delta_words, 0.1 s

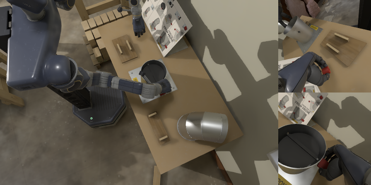R 106 1073 365, -6 100 6, 85 2 53, 30, tips 15 23 124, 22 70 125, 4 68 125, -13 65 121, -27 66 109. L -38 1127 799, 1 97 24, -13 -24 96, 18, tips 15 -31 124, 21 -64 126, 5 -65 125, -12 -57 122, -28 -59 109. Base. Camera 1967, -2 95 30, 100 2 0

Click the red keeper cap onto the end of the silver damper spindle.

R left 1 up 1 tipaway 0 close 15t503529490i500483495m500492497r500496499l500500500 L right 11 up 1 near 21 ccw 8 tipright 4 close 15t504473488i500520493m500511495r500500500l500500500 B500500500
